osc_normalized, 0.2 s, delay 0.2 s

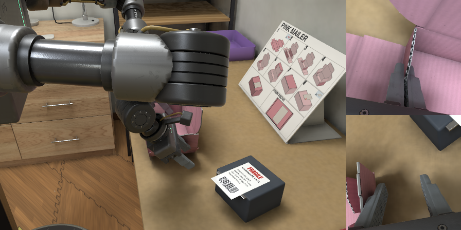R 491 -161 73, 61 11 -78, -9 -97 -21, 48. L 516 149 28, 58 -3 -81, -5 -100 0, 2. Base. Camera 306 -772 585, 20 83 -52, 97 -24 0

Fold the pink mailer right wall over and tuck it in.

[0.015, 0.156, 0.036, 0.028, -0.013, 0.001, 0.13, 0.000, 0.000, 0.000, 0.000, 0.000, 0.000, 1.00, 0.000, 0.000, 0.000]
